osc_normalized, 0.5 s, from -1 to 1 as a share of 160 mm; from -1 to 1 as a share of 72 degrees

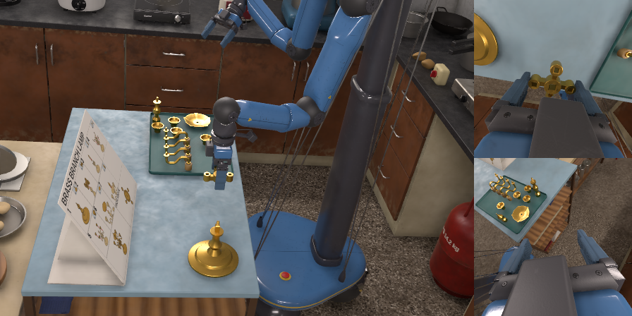R 418 -363 221, 55 50 -67, 67 -74 0, 94. L 445 397 117, 0 -1 -100, 3 -100 1, 88. Base. Camera 640 1757 1126, -15 -81 -56, -99 10 12

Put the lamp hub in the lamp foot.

[0.000, 0.000, 0.000, 0.000, 0.000, 0.000, -1.00, 0.058, 0.802, 0.262, 0.001, 0.001, -0.014, -0.70, 0.000, 0.000, 0.000]
